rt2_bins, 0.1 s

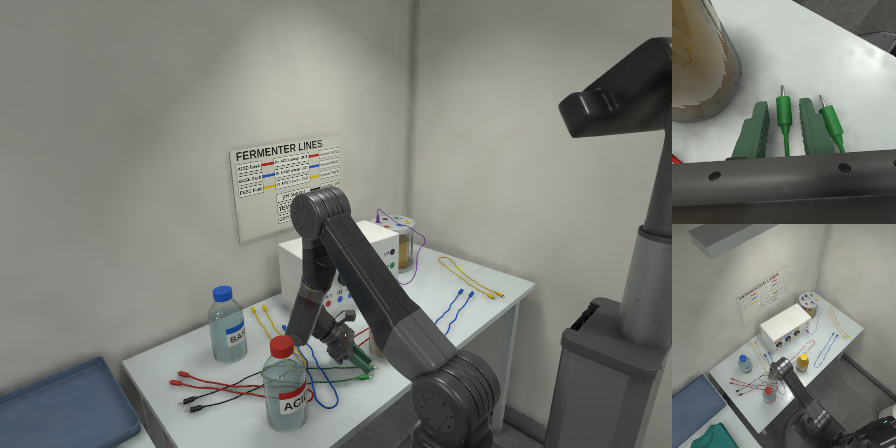R 424 -155 778, -54 -46 -70, -66 76 0, 27. Base. Camera -229 532 1537, 70 -63 -33, -68 -74 -3

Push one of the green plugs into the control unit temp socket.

0 128 128 127 128 128 128 192 128 128 128
